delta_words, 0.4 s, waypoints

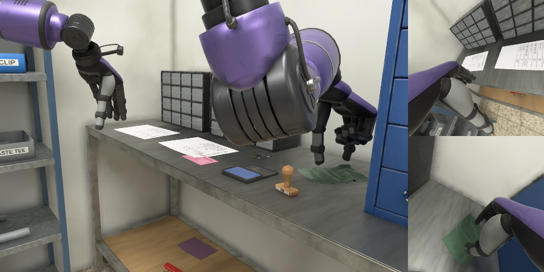R 402 260 921, -1 100 0, 91 1 41, 54, tips 26 27 218, 26 137 219, 11 76 130, -17 70 115, -37 68 104. L -347 199 1160, 0 100 0, -11 0 -99, 168, tips 26 19 216, 37 -182 218, 7 -183 219, -22 -184 213, -49 -181 180. Camera 1207, 0 22 98, 100 -1 0

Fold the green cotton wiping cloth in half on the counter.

R right 22 up 1 away 6 cw 8 close 11t500507500i500493500m500500500r500501499l501500500 L right 0 tipaway 0
